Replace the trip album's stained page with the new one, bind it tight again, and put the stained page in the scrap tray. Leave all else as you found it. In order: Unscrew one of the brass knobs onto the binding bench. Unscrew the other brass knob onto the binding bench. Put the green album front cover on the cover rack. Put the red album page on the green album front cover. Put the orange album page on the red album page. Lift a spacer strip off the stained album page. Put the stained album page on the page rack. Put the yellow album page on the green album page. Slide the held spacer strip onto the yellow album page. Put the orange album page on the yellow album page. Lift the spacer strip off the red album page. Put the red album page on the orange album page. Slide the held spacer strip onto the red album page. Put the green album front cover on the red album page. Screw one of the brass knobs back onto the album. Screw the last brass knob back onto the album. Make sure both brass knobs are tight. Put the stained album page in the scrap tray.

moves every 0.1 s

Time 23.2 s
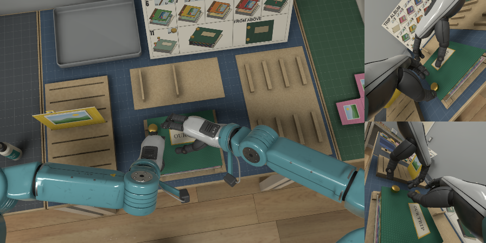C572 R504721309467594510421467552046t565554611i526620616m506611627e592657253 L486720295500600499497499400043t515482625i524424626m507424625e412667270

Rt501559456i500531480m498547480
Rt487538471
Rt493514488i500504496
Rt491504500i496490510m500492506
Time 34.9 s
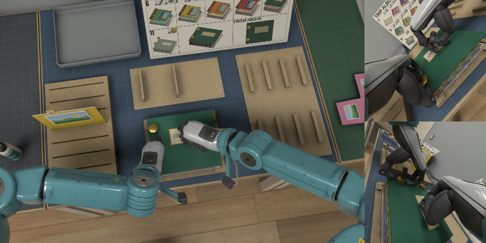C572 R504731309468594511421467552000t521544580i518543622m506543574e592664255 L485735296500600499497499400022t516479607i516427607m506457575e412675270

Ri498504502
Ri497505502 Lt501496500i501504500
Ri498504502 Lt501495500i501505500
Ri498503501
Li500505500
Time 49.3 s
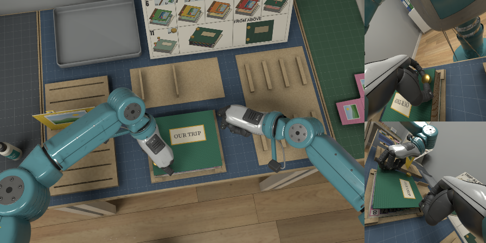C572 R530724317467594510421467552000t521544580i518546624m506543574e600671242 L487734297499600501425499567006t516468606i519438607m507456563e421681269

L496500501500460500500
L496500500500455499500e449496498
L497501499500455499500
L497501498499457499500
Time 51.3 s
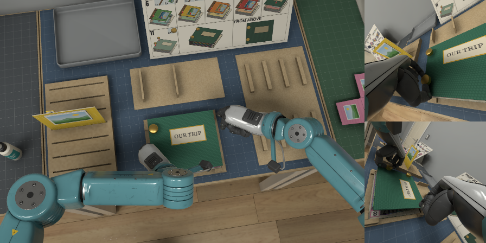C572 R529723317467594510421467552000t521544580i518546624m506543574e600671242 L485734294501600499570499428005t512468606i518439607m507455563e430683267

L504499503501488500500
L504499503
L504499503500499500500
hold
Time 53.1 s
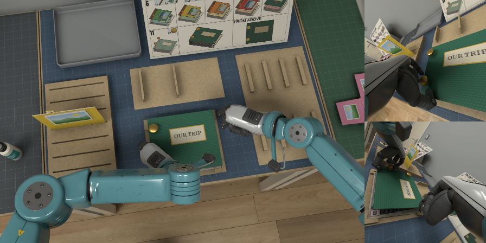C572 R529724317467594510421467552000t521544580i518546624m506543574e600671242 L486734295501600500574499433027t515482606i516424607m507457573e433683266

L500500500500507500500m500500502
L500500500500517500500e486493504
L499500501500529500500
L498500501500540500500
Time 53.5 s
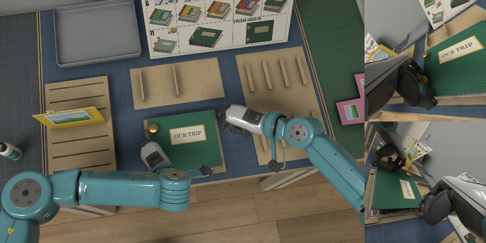C572 R529723317467594510421466552000t521544580i518546624m506543574e600671242 L486734295500600500550500413027t516482606i516424607m507457574e428681268

L498501501500546500500e457499506
L499500501500548500500e455511502
L500500501500548500500
L499500502500548500500
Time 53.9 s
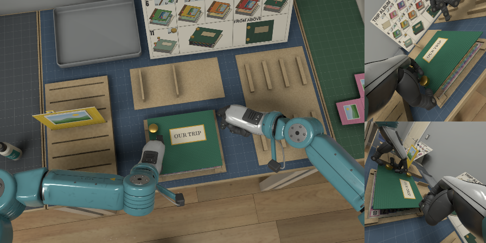C572 R529724317467594510421467552000t521544580i518546624m506543574e600671242 L485734296499600500482500402027t516482606i516424607m507457574e410682269

L499500502500548500500
L500500501499548499500
L501500501499546499500
L500500502499544499500
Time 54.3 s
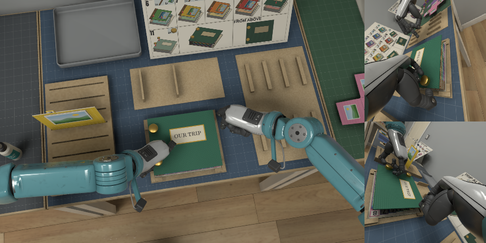C572 R529723317467594510421467552000t521544580i518546624m506543574e600671242 L486734296499600500423499436027t516482606i516424607m507457574e396680268

L500500502499543499500
L501499503500541499500
L502499503500540500500
L502500501500542500500
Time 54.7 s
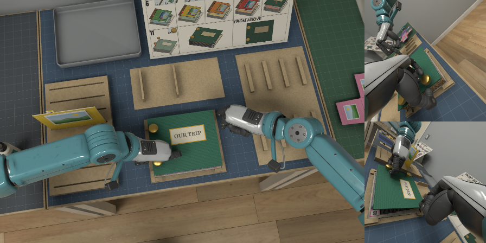C572 R529724317467594510421467552000t521544580i518546624m506543574e600671242 L486734297499600500400499491027t516482606i516424607m507457574e396680268

L501500500500544500500
L501500500500545500500
L501500499500546500500e545498504
L502500499500540500500
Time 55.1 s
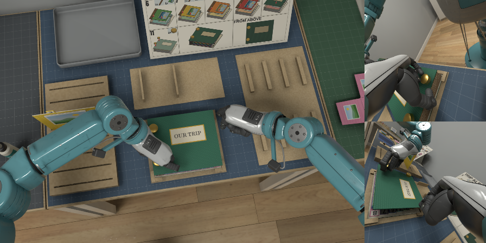C572 R529723317467594510421467552000t521544580i518546624m506543574e600671242 L486734297500600500415500553027t516482606i516424607m507457574e410684269

L501499500500529500500
L500500500500516500500
hold
L500500500501501501500
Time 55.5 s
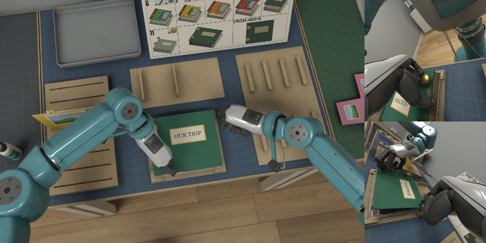C572 R529724317467594510421467552000t521544580i518546624m506543574e600671242 L487734297500600500428500569027t516482606i516424607m507457574e420682269

hold
hold
L500500498t501495500i500505501
L499500497
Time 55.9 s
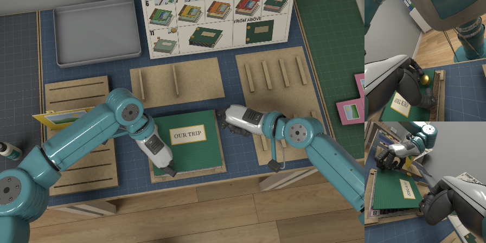C572 R529724317467594510421467552000t521544580i518546624m506543574e600671242 L487734296500600501428499569023t516480606i516427608m507457574e420682269

Li501505500
Li501505500
Li501505500
Lt500499500i500505500
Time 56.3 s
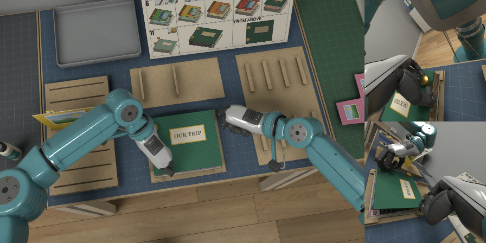C572 R529724317467594510421467552000t521544580i518546624m506543574e600671242 L487734296500600501428499569017t517477606i517433608m507457574e419682269

Lt499504500i500505500
Lt500504500i501505500
Lt500498499i500501499
Lt501491498i501505497m500500498
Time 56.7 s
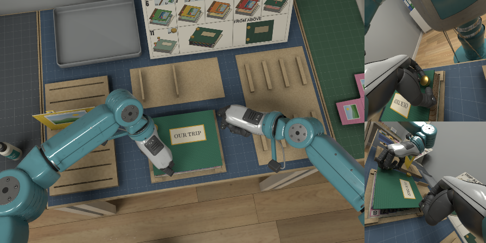C572 R530724317467594510421467552000t521544580i518546624m506543574e600671242 L487734296500600501428499569017t516478606i518436608m507457574e419682269

Lt501487497i501509495m500500497
Lt501486496i502512494m500500497
Lt501490497m500500497
L499500500500495500500t501489496i502513494m500500497
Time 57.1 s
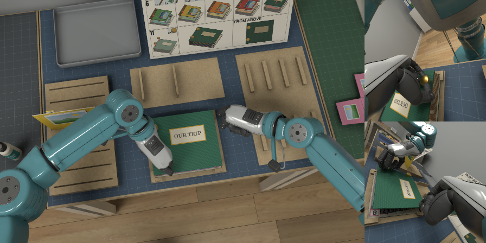C572 R530724317467594510421467552000t521544580i518546624m506543574e600671242 L487734296499600501427499569008t517470605i518438607m507457570e419682269

L499500501500485500500t501493498i502510496m500500497e479499501
L499500501500473500500t501492497m500500497
L499500501500461500500t501494498m500500497
L499500500500455499500t501493497i502511495m500500497
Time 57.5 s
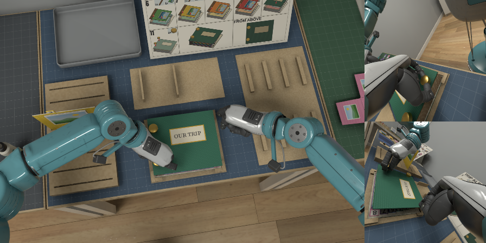C572 R529723317467594510421467552000t521544580i518546624m506543574e600671242 L486734296498600501405498531007t517470606i518437607m507457567e407682269

L498500500500455499500t501491496i502513494m500500497e462487497
L498500499500457499500t501490495i502514493m500500497
L499501499500459499500m500499498e482484498
L499501498500460499500e489505496
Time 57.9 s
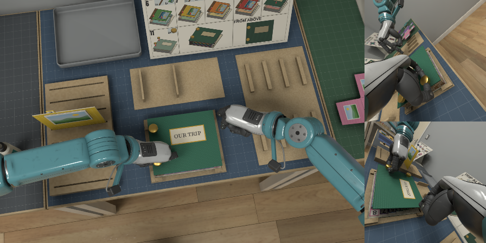C572 R530723317467594510421466552000t521544580i518546624m506543574e600671242 L486734296499600500403499477007t517469606i518438607m507456564e395676268

L499501498500458499500m500499499e496521496
L499501499500453500500
L500501500500451500500
L500500500500450500500
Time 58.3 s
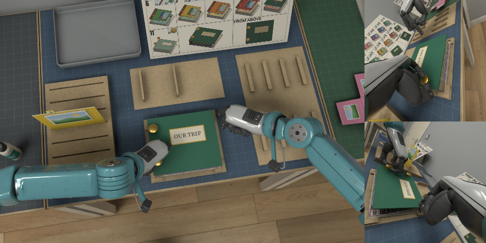C572 R529723317467594510421467552000t521544580i518546624m506543574e600671242 L485734296500600499444499417007t517469606i518438607m507455563e397682268

L500500500501450500500
L500500500501450500500
L501500500501450500500e544508500
L501501500500451501500e547504499
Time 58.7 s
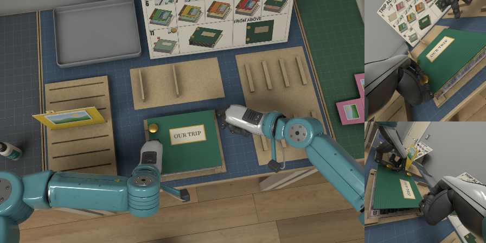C572 R529723317467594510421467552000t521544580i518546624m506543574e600671242 L485734296501600499513499401007t517469606i518438607m507455563e412687268

L501501499500458501500e541496498
L501500500500468501500e531492498
L501500500500480501500e520491499
L501499500
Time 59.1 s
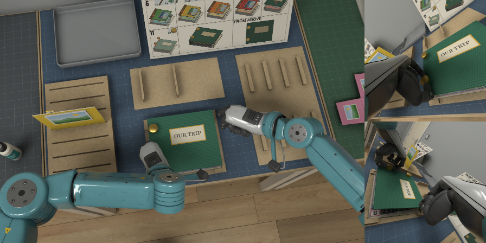C572 R529724317467594510421467552000t521544580i518546624m506543574e600671242 L485734295501600500551499414007t516469606i518438607m507455563e425685268

Le503494501
hold
hold
hold
L500498500
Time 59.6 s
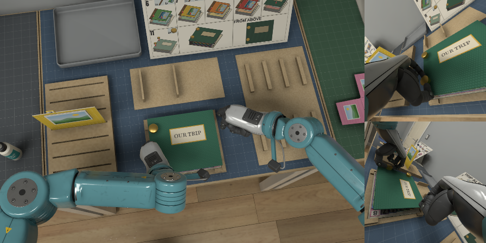C572 R529723317467594510421467552000t521544580i518546624m506543574e600671242 L485734295500600500551499414007t516469606i518438607m507455563e426683268

hold
L500497500
L500497500
hold
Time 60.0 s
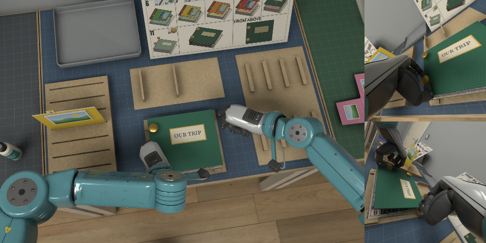C572 R529724317467594510421467552000t521544580i518546624m506543574e600671242 L485733295500600499551499414007t517469606i518438608m507455563e426683268

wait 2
L499501500
L499502500
L500502500
hold
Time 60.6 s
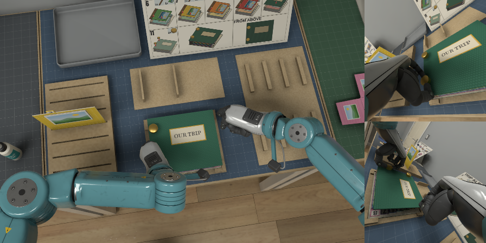C572 R529723317467594510421467552000t521544580i518546624m506543574e600671242 L485734295500600500551499414007t517469606i518438608m507455563e426683268

Lt501492495i502512494
Lt501496497i501508497
Lt501498498i501506498
hold
Lt501498500
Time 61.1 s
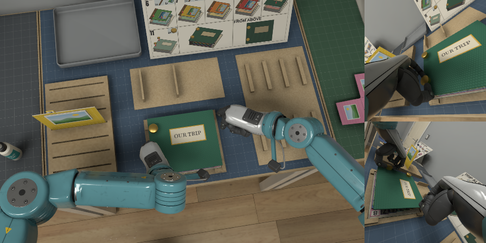C572 R529723317467594510421467552000t521544580i518546624m506543574e600671242 L485734295500600500551499414008t517470606i518437608m507455563e426683268

Lt500499499i500503499
Lt500500499i500501500
Lt500501499i500499500
Lt500502500i500498500
Lt500502500i500498500
Lt500504500i500496499
Lt499510499i499491499m500501505
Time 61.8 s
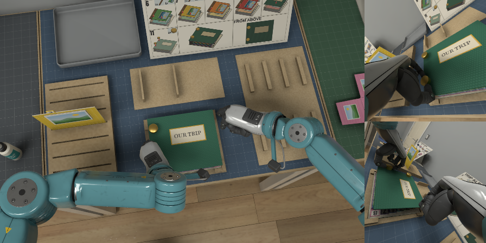C572 R529724317467594510421467552000t521544580i518546624m506543574e600671242 L485734295500600499551499414013t517473606i518434608m507455563e426683268

Lt499511501i499490499m500502507
Lt499506500i499493500m500502508
Lm500500506
L500500500500506500500m500499504
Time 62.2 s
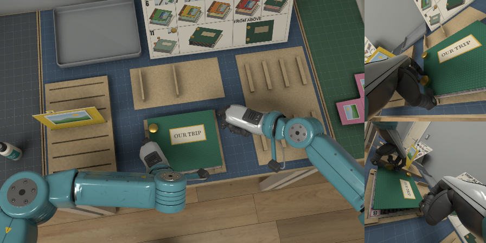C572 R529724317467594510421467552000t521544580i518546624m506543574e600671242 L485734295500600499551499414026t516482606i516425608m507457571e426683268

L500500500500515500500m499499503
L499500500500527500500
L499500501500538500500m500500501
L499499501500543500500e459500501
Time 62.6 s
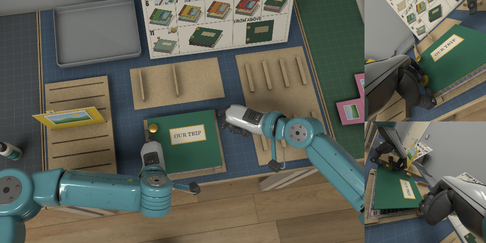C572 R529723317467594510421466552000t521544580i518546624m506543574e600671242 L485734295500600499517499401026t516482606i516424608m506457574e416682269

L500499501500545500500
L501500501500545499500
L501500500500545499500
L500500500499545500500
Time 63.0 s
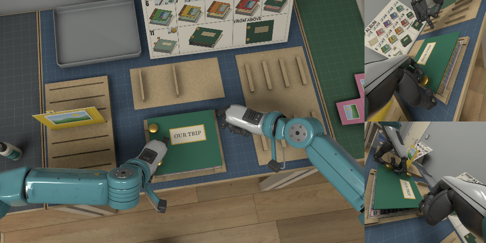C572 R529724317467594510421467552000t521544580i518546624m506543574e600671242 L485734296499600500453500412026t516482606i516424608m506457574e400681269

L500500501499545500500e478490497
L500500502499543499500
L501499502500541499500
L501499501500541499500
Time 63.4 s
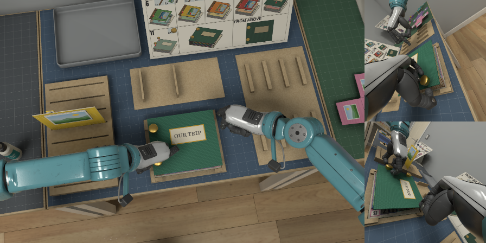C572 R529724317467594510421467552000t521544580i518546624m506543574e600671242 L486734296499600500410499457026t516482606i516424608m506457574e394678268

L501499501500541499500
L501500501500541500500
L501501500500543500500
L501501500500545500500
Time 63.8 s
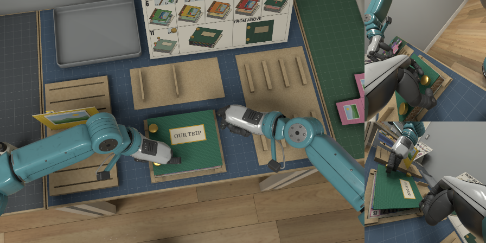C572 R529724317467594510421467552000t521544580i518546624m506543574e600671242 L486734296499600500401499517026t516482606i516424608m506457574e401683268

L501500499500545500500e543501504
L501499499500542500500
L500499499500533500500
L500500499501523500500
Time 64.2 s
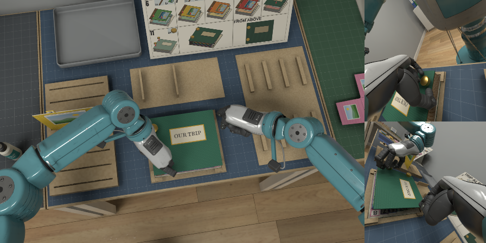C572 R530724317467594510421467552000t521544580i518546624m506543574e600671242 L486733296500600500427501569026t516482606i516424608m506457574e418683269

L500500500501511501500
hold
hold
Lt500499500i500502500
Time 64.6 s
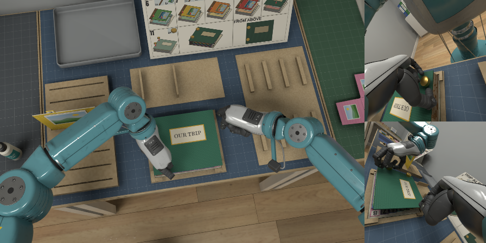C572 R529723317467594510421467552000t521544580i518546624m506543574e600671242 L486733296500600500434500575026t516482606i516424608m506457574e422682269

L500500500500500500500t501496500i501505500
Lt501496500
Lt501496500i501505500
Li500505500
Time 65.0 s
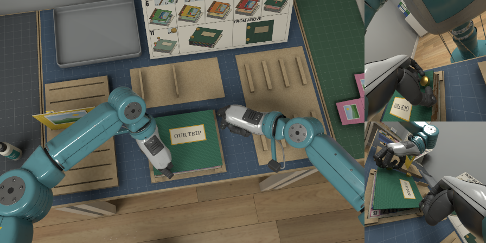C572 R529724317467594510421467552000t521544580i518546624m506543574e600671242 L486733296500600500434500575019t517478606i517430608m506457574e422682269

Li500505500
Lt500497500i500505500
Lt500497500i500505500
Lt500496500i500505500
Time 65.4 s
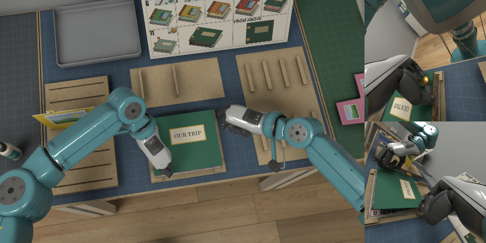C572 R529724317467594510421467552000t521544580i518546624m506543574e600671242 L486733296500600500434500575013t517474606i518436608m506457574e422682269

Lt501496500i500499500
Lt501496500i500499500
Lt501496500
Lt500498499i501506498m500500499
Lt500493497i502511495m500500497
Lt501488494i503515492
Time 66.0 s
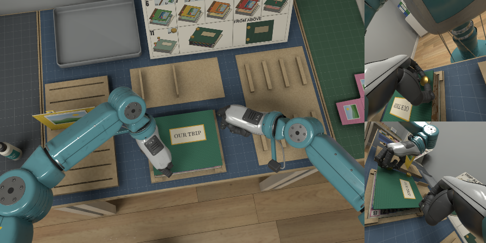C572 R529724317467594510421467552000t521544580i518546624m506543574e600671242 L486733296500600500434500575009t517471606i518436608m507457574e422682269

Lm500500497
Lt501487494i502515493m500500497
Lm500500497
Lm500500497
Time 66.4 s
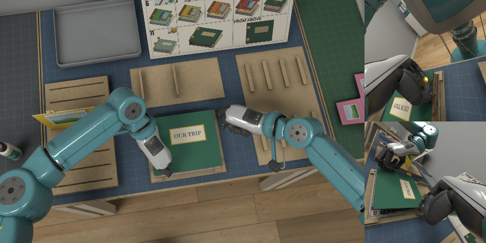C572 R529723317467594510421467552000t521544580i518546624m506543574e600671242 L486733296500600500434500575007t517470606i518438608m507456569e422682269

L500500501i503514493m500500497
hold
Lm500500497
L500500500500497500500e494497501
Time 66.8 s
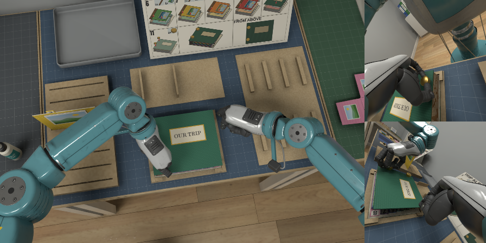C572 R529724317467594510421467552000t521544580i518546624m506543574e600671242 L487733296500600500434500575007t518469606i519438608m507456565e422682269

L499500501500488500500
L499500501500477500500m500499498
L499500501500466500500
L499501501500459500500e455498498
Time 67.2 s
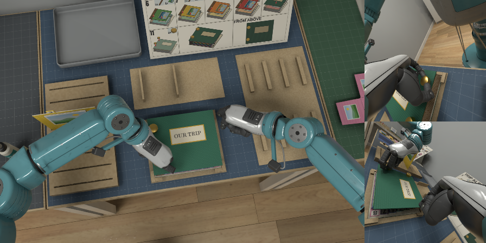C572 R529723317467594510421466552000t521544580i518546624m506543574e600671242 L486733296499600500411499545007t517469606i519438608m507455563e411682269

L499500501500455500500
L498500501500455500500
L498500501500457499500
L498501500500458499500e482493497
